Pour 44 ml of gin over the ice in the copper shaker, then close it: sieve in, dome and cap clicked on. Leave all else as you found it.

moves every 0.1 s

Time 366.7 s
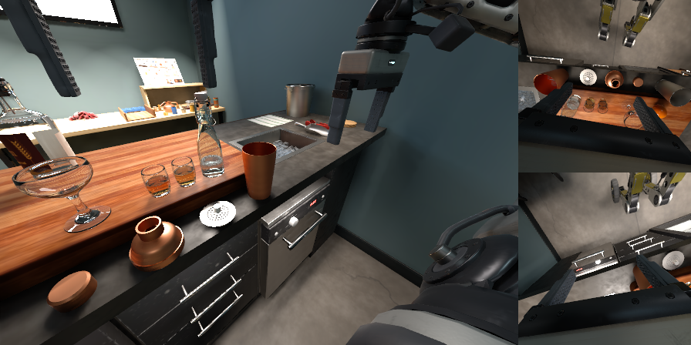C531 R544526330500600500417500444110e602500297 L473503299500600500417500444110e435479246 E466532

hold
E510499
E534495
E562492
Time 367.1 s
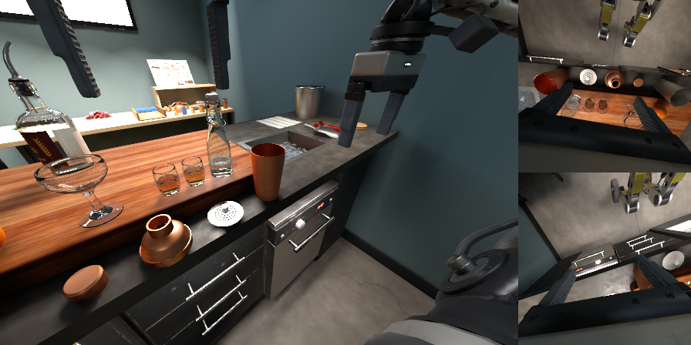C530 R552527326500600500413500450110e607500289 L479504301500600500413500450110e436479251 E471531

E580489
E575490
E551493
hold
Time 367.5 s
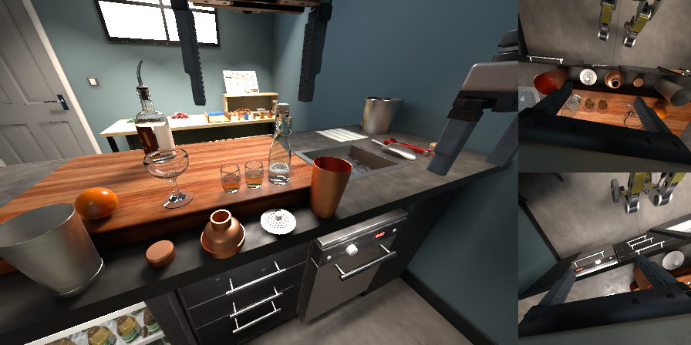C528 R578528307500600500403500477110e620501255 L501504304500600500403500477110e445480268 E487529

hold
hold
hold
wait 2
L498501504501494494500e488497496
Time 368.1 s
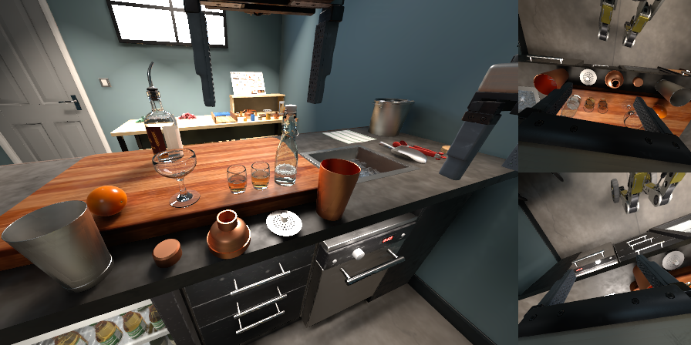C528 R580528306500600500402500479110e620501253 L502505304500600500402500479110e446480269 E489529

L496503509501488487500e474497495
L492504513500482481500e462503499
L491504516497477476500e453510501
L490504519494473472500e448519504
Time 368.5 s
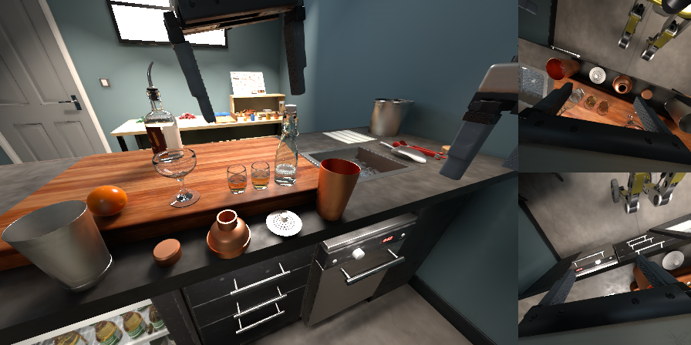C528 R580528306500600500402500479110e620501253 L499506309527596503415525455110e431481268 E489529

L488503521491471469500
L487501521487471469500
L487500520484473469500
L488498520481474470500
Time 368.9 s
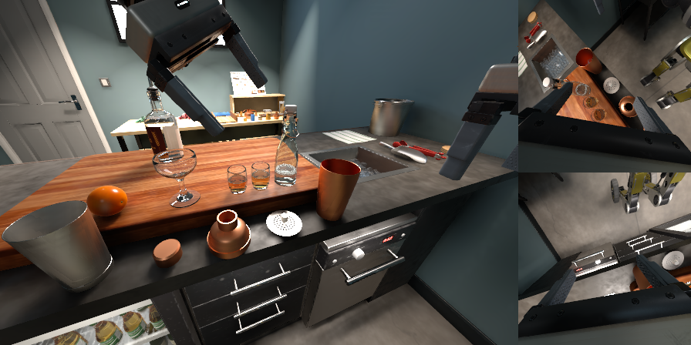C528 R580528306500600500402500479110e620501253 L494507318566575508460543419110e409493268 E489529

L487497520478475470500
L487495520477476471500
L486494520475477472500e475522490
L485492520474478472500e479519490
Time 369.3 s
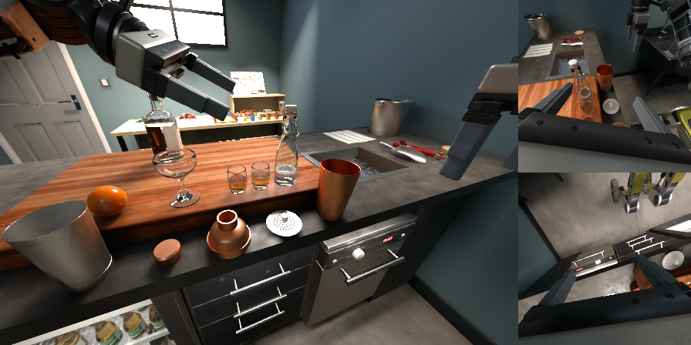C528 R580528306500600500402500479110e620501253 L488505327588544516509517402110e396505265 E489529

L485491520473479472500e481519490
L485490520472480472500e484517490
L484489519472481471500e486514489
L484489518473482471500
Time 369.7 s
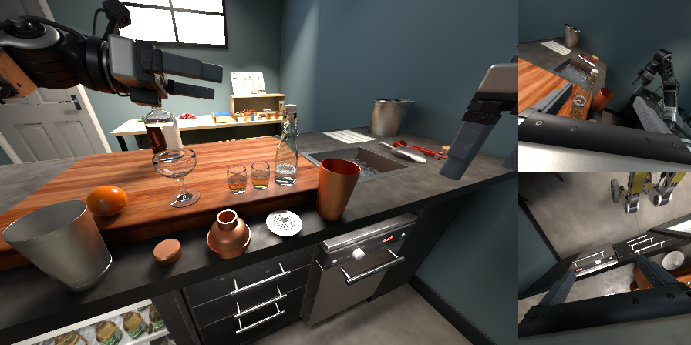C528 R580528306500600500402500479110e620501253 L482501334594517531534473410110e389512261 E489529

L483489518472482471500
L482490518472484470500
L481490518473485468500
L480491518473486468500
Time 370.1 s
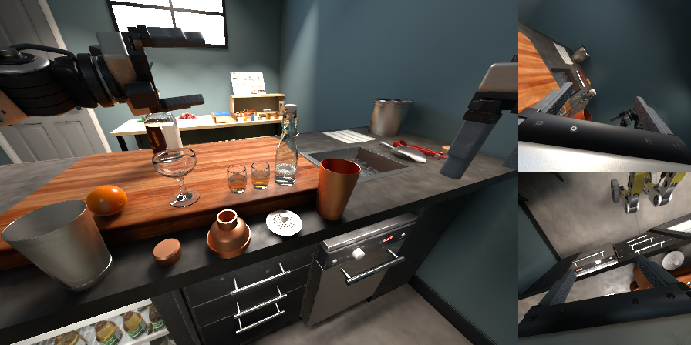C528 R580527306500600500402500479110e620501253 L473496343583490555526420446110e385516257 E489529

L479493517473487468500
L478497516473488467500
L476500516474489466500
L474504516474489466500
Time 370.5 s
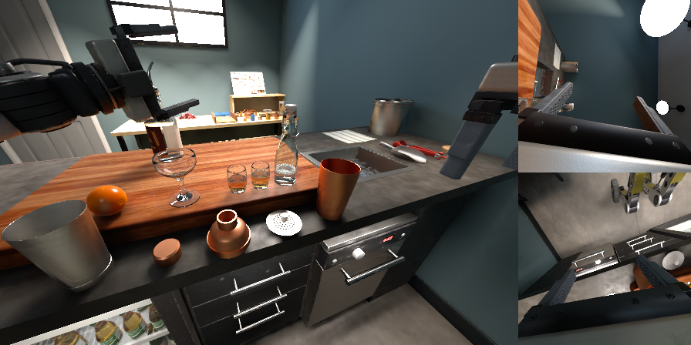C528 R580527306500600500402500479110e620501253 L463494350562480575485402486110e383521256 E489529

L472508516473490467500
L471512516473490467500
L470517516472489467500
L469522516472488468500
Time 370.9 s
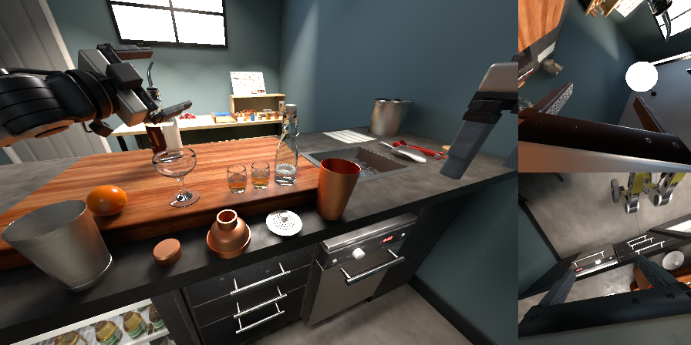C528 R580527306500600500402500479110e620501253 L450500357540489591438424518110e382525256 E489529

L467525516472486470500
L465530515472483471500
L465532514473480472500
L466533514476478474500
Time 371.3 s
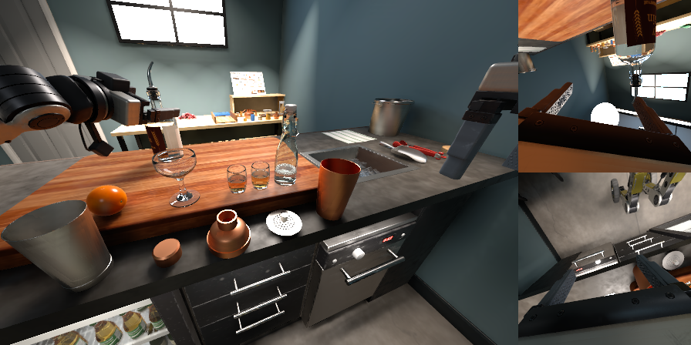C528 R580527306500600500402500479110e620501253 L435512364516516597407469520110e383526257 E489529

L468531512480477477500
L474525509486480483500
L482517506491485489500
L491508503496492494500
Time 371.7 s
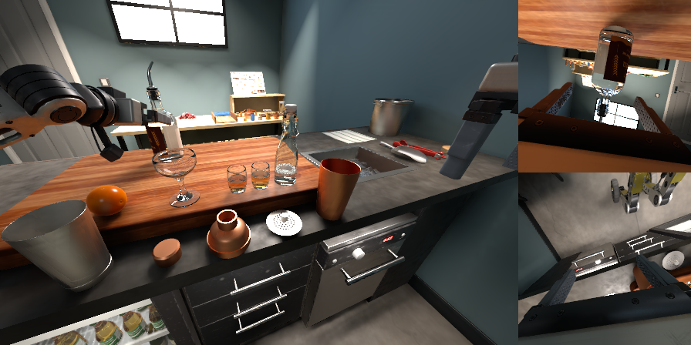C528 R580527306500600500402500479110e620501253 L424523368495536593400499495110e386527262 E489529

hold
hold
hold
L499505509
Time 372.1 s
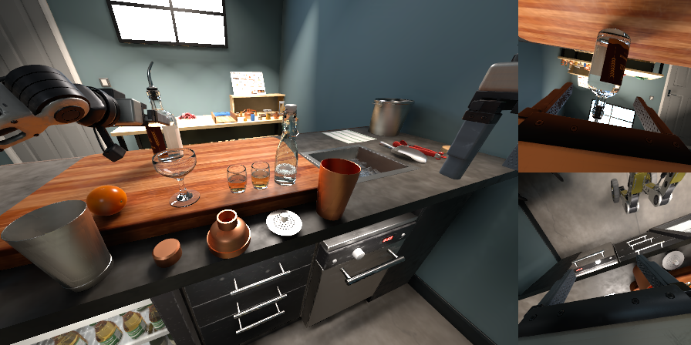C528 R580527306500600500402500479110e620501253 L423524368494537593400500493110e386528262 E489529

L498511519
L497517528499500500500
L496519534
L497518536
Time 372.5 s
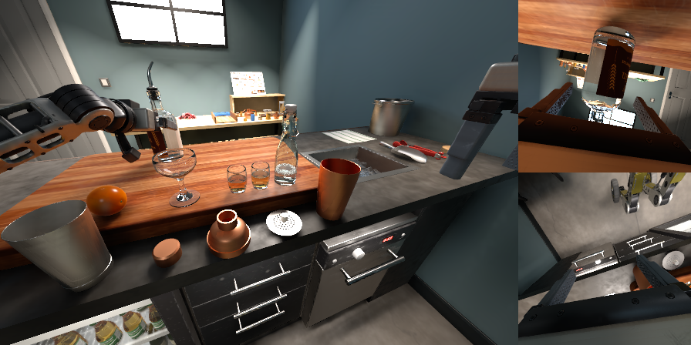C528 R580527306500600500402500479110e620501253 L422531382494538592400500493110e391530269 E489529

L498516535e519503519
L498512529e517500516
L498508523
L499508519
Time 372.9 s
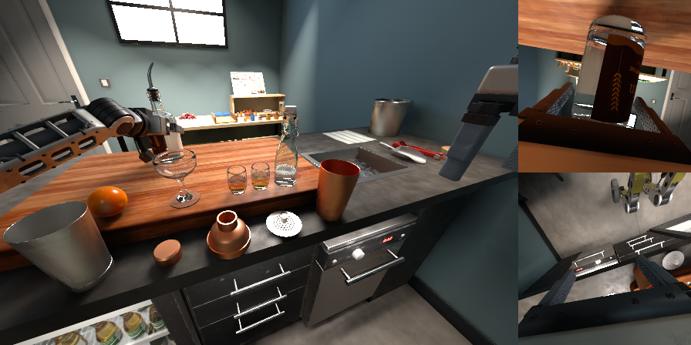C528 R580528306500600500402500479110e620501253 L421537394494537593400500493110e398532276 E489529

L500507515
L500503508
hold
hold
L500500500500500500473
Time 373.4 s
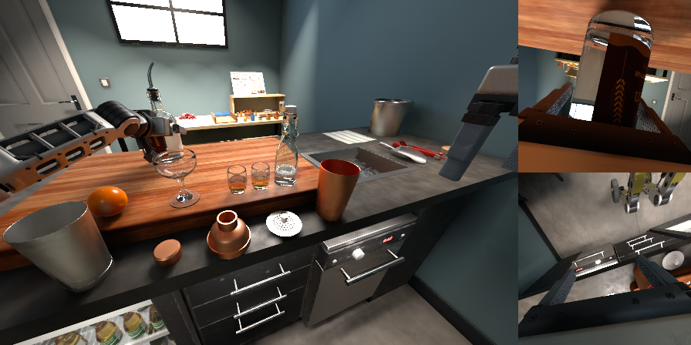C528 R580528306500600500402500479110e620501253 L421538397494537593400500493110e402532279 E489529

hold
hold
hold
L500498500
L500489500
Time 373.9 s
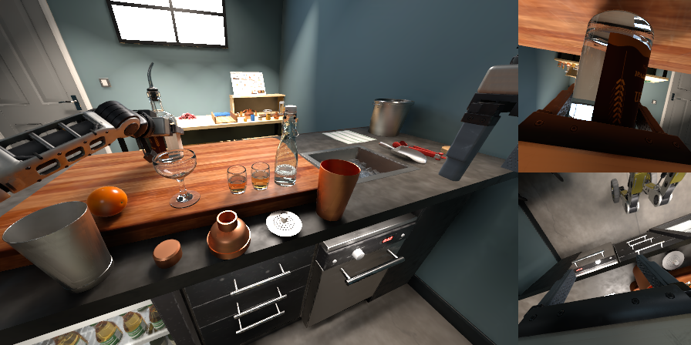C528 R580528306500600500402500479110e620501253 L421538397494537593400500493091e402532279 E489529

L500476500
L500456500
L502441498
L502438497
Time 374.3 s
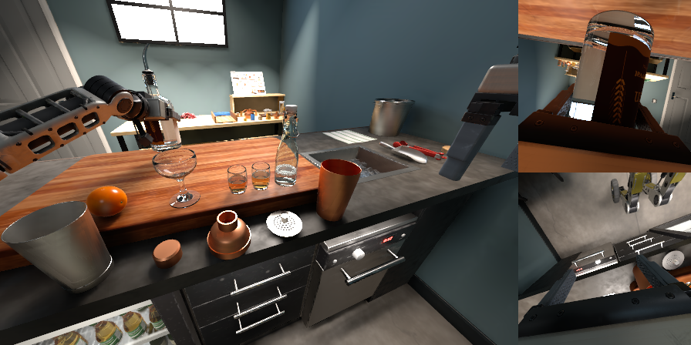C528 R580528306500600500402500479110e621501253 L420524397494538592400500493091e405525280 E489529

L501443498
L501453498e515475502
L501465498e512481500
L500480498e506490500
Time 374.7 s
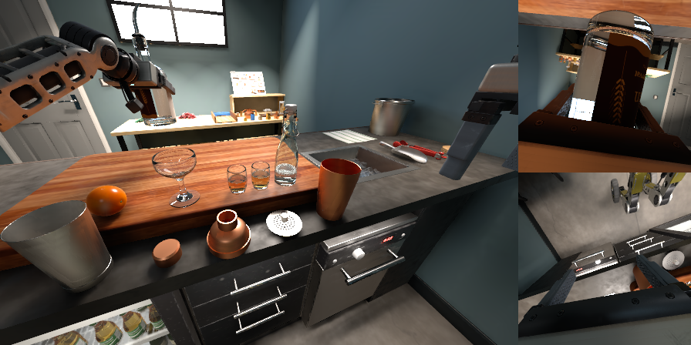C528 R580528306500600500402500479110e620501253 L421506397494538592400500493091e411515282 E489529

L500490498e501497499
Le500500500
hold
L502495497501500501500
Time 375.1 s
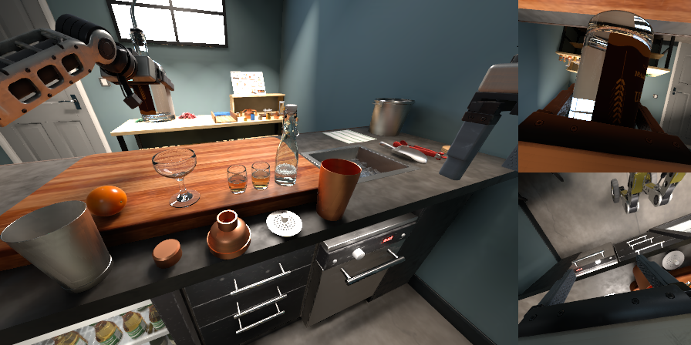C528 R580528306500600500402500479110e620501253 L420505397494538592400500493091e412515282 E489529

L508493492501501503500
L516491485502502506500
L525488477503503510500
L531488472502504514500e487492489
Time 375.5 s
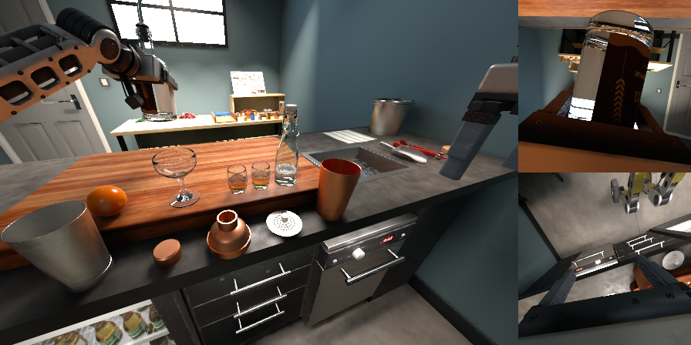C528 R580528306500600500402500479110e620501253 L427503391493535593400491496091e408515279 E489529

L533490472502505515500e490491490
L531492474503505516500e493494493
L529495476503505516500e495494494
L528496477503505517500e497492495
